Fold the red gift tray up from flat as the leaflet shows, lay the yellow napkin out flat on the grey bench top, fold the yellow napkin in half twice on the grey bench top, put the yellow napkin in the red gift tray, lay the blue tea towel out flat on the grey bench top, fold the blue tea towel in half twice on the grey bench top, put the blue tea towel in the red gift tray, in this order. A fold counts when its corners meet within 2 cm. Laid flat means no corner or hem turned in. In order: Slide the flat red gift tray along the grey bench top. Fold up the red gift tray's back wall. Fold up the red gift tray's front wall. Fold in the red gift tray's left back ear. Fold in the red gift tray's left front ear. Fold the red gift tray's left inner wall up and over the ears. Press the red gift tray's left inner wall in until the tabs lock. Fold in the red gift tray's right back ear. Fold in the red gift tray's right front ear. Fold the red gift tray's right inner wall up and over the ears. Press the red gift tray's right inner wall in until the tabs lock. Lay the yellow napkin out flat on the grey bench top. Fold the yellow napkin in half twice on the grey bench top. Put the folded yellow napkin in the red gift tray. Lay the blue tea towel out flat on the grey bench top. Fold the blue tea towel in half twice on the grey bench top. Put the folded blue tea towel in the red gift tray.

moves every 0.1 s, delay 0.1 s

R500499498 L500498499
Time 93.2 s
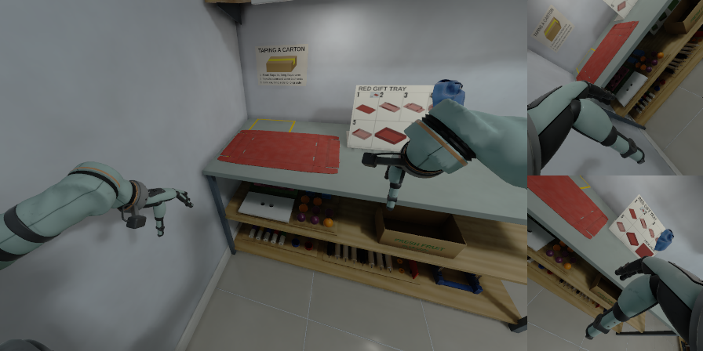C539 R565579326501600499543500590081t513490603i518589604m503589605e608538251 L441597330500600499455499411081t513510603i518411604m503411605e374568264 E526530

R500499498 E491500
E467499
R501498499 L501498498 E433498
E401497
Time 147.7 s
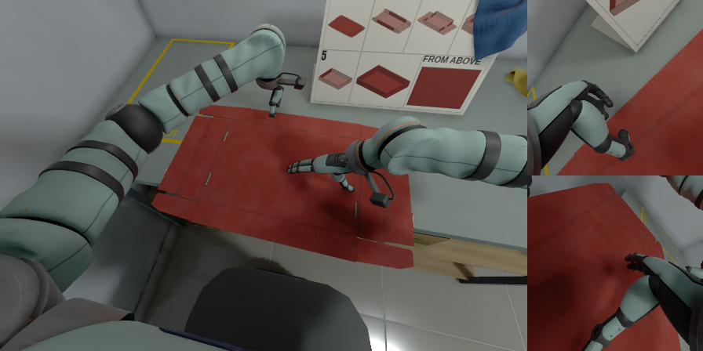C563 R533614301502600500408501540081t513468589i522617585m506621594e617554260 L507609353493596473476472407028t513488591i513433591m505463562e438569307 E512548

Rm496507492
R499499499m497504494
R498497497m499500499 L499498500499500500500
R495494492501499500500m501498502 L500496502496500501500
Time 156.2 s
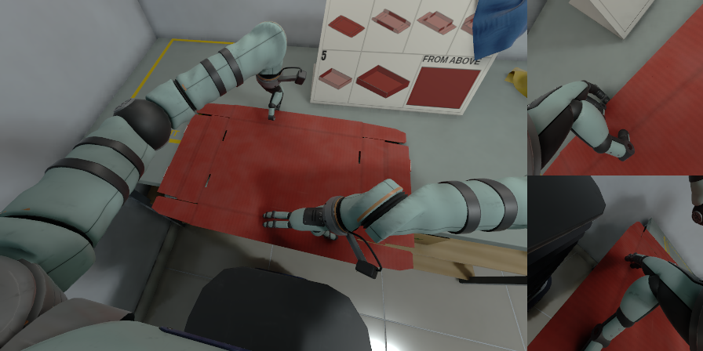C563 R517615271501600501403500524081t513468589i522617586m499623590e612563262 L506610350488586451478449416027t513488591i513433591m503464552e445567308 E512548

R500498500m503502500
R501495505500500499500m510500503
R503492511500500498500m511497505
R505489518
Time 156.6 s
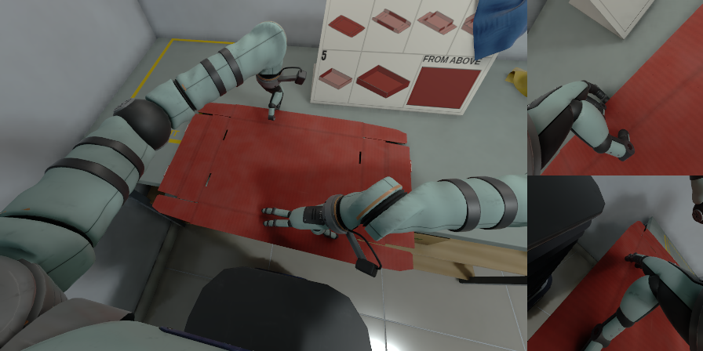C563 R518615272502600501403501524081t513468589i522617586m497627586e612561263 L506610350488586451478449417027t513488591i513433591m503464552e445567308 E512548

R507490524500500499500
R509493527
R509495528
R509496528500500500500
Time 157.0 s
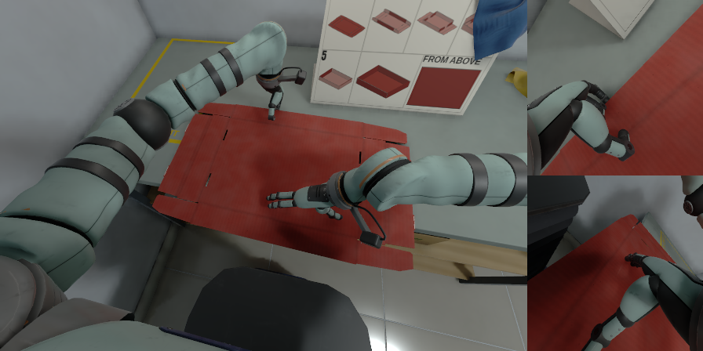C563 R522611283503600501403503524081t513468589i522617586m503625589e613554264 L506610350488586451478449417027t513488591i513433591m503464552e445567308 E512548

R510497528
R511497528
R511496528
R510496527
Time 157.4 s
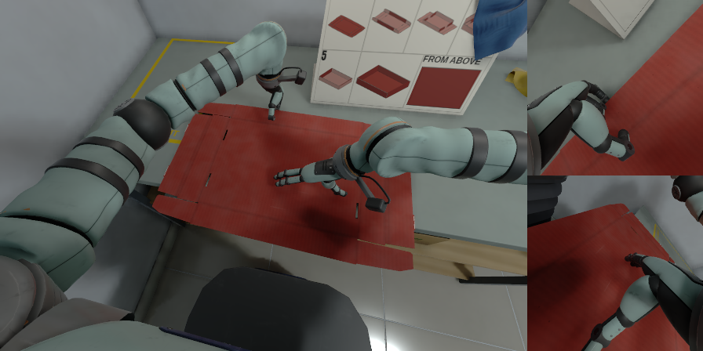C563 R526611295503600500403503524081t513468589i522617586m503625589e613552264 L506610350488586451478449417027t513488591i513433591m503464552e445567308 E512548

R509498527
R509500527
R508503524
R505507517
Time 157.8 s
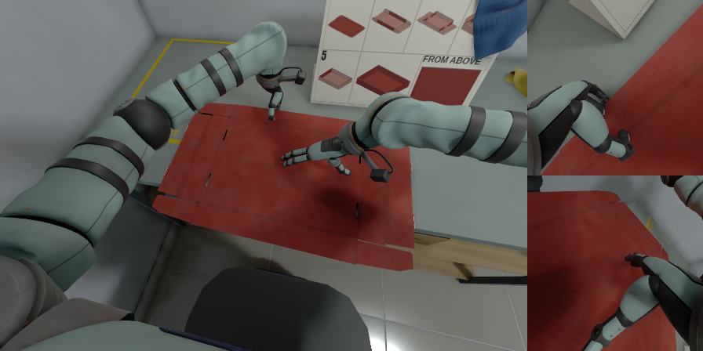C563 R531610309503600500403503524081t513468589i522617586m503625589e611552266 L506610350488586451478449416027t513488591i513433591m503464552e445567308 E512548

R503509509
R501505503
Rm500499502
Rm499497504
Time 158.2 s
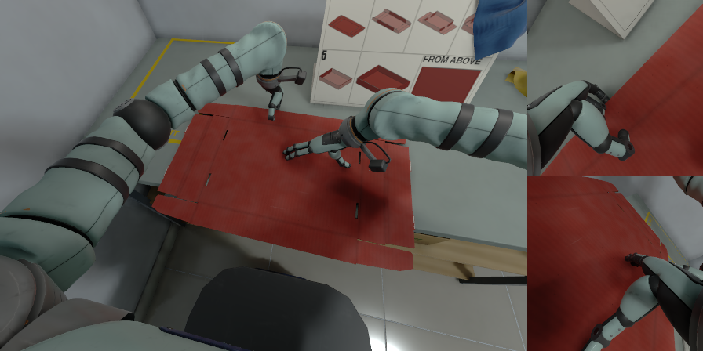C563 R532613313503600501403503524081t513468589i522617586m505626588e611554266 L506610350488586451478449417027t513488591i513433591m503464552e444567308 E512548

Rm498495506
Rm497493506 Li500501500
R500503499m496492506
R500505499m496496503
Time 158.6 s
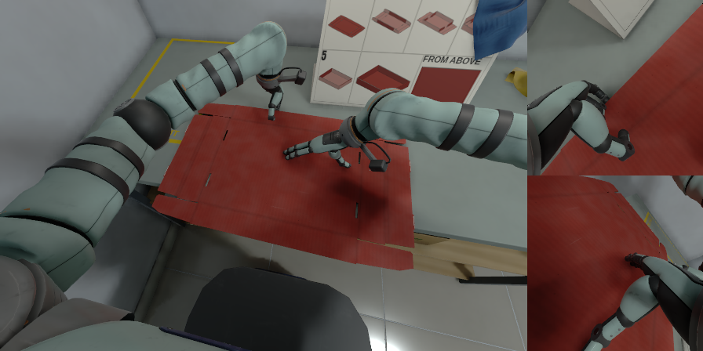C563 R532613313503600501403502524081t513468589i522617586m504625590e611555266 L506610350488586451478449417027t513488591i513432592m503464552e445567308 E512548

R500505499m496495503
R500505499m496494504
R500505499m497493506
Rm498492508
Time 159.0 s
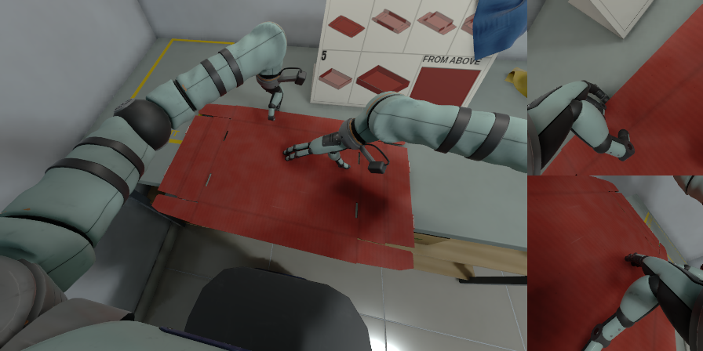C563 R532615313502600501403501523081t513468589i522617586m503626588e611556266 L506611350488586451478449417028t513488591i513431592m503464552e445567308 E512548

R500504499m498491509
Rm499491509
Rm500490510
R501505499m501489510
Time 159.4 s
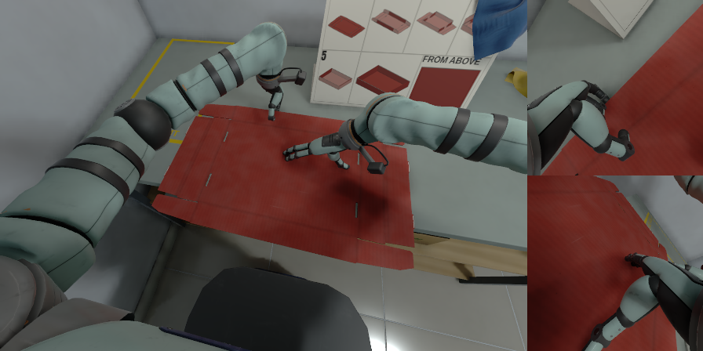C563 R532615313502600502403501524081t513468589i522617586m503626589e611556266 L506611350488586451478449417028t513488591i513431592m503464552e445567308 E512548

hold
R500504499
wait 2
L500495501501500500500
L501494501503500500500
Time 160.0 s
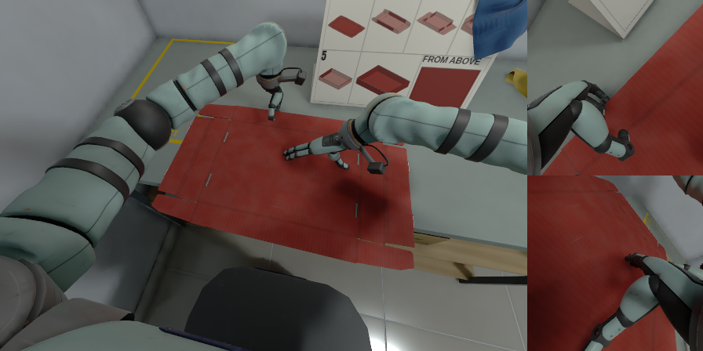C563 R532615313501600502403501524081t513468589i522617586m504625590e611556266 L506610350488586451478449417028t513488591i513431592m503464552e445567308 E512548

L501493500
R500505498 L500492499503500499500
L499492499503500499500
L499493498503500499500
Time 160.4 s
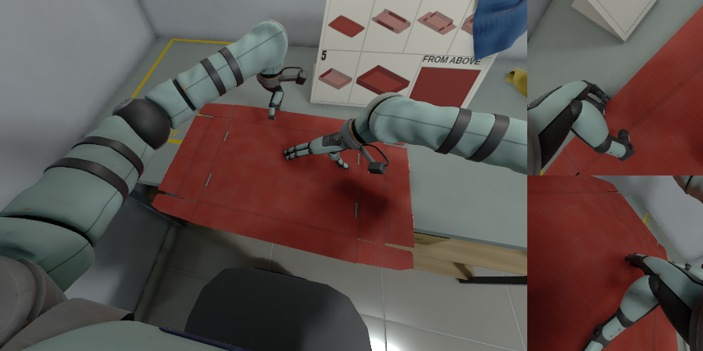C563 R532615313501600502403500524081t513468589i522617586m504625590e611556266 L506609350488588454478452415029t513488591i513430593m503464552e443566308 E512548

R500505498m500499500 L499493498503501499500
Rm499500499 L499492498503500499500
Rm499500498 L500492498503500499500
R500505499m498496503 L500493498503500499500
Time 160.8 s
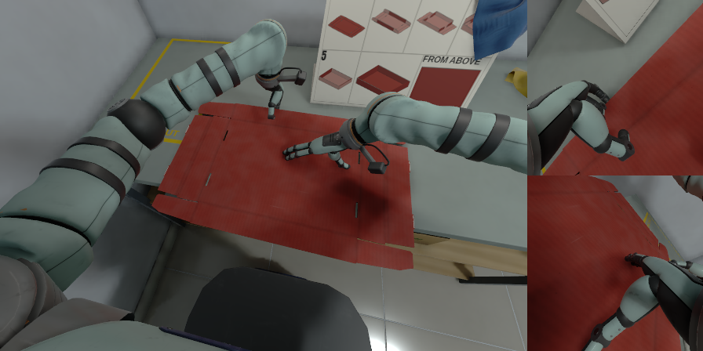C563 R532615313502600502403501524081t513468589i522617585m504628587e611555266 L506608349489589457478455413029t513488591i513429593m503464552e442566308 E512548

R500505499m498493507 L500494498503500499500
Rm497490510 L500494498503500499500
R500505498m497492509 L499493497503500499500
R500505498m499497504 L499493497503500500500
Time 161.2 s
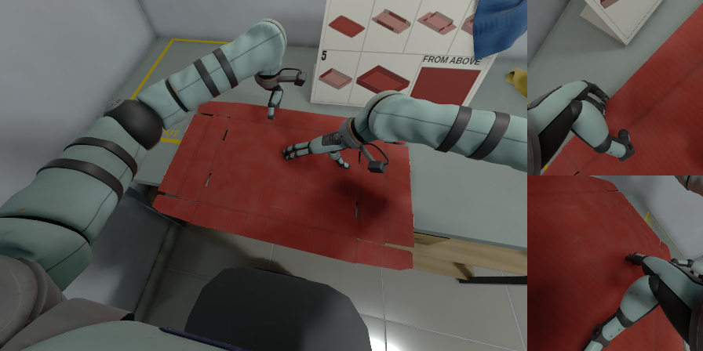C563 R532614313502600502403502524081t514468589i522617585m504627586e611555266 L506607349490591459477458412030t513488591i512428593m503464552e440567308 E512548

R501505499m499494506 L500493497503501500500
R501505499m498491509 L500493497503501499500
Rm497489510 L501494497503500499500
R500505499m496489510 L501495498
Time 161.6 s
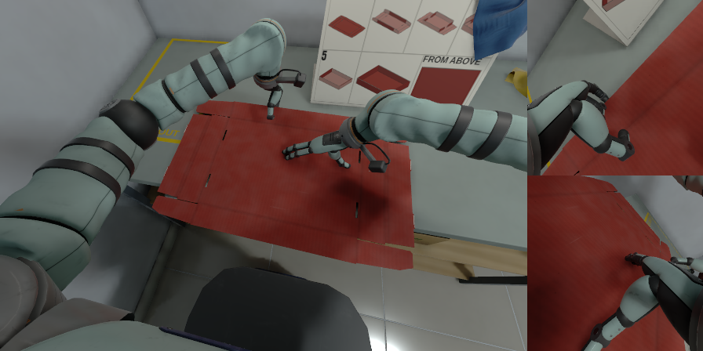C563 R532614313502600502403502524081t514468589i522617585m505628586e611555266 L506606348490592462477461411030t513488591i512427593m503464552e439566308 E512548

R501505499m495488511
R501505499m494488511
hold
R501507499
R501508499
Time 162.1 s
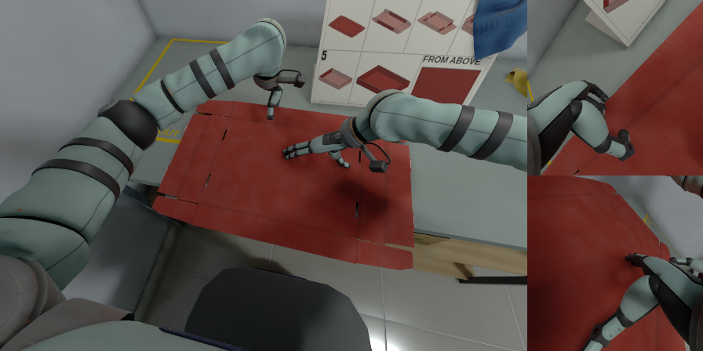C563 R532614313501600502403501523081t514468589i522617585m504627588e611555266 L506605348491592463477462411030t513488591i512427593m503464552e438566308 E512548

R501509499
hold
R501508499
R501508499
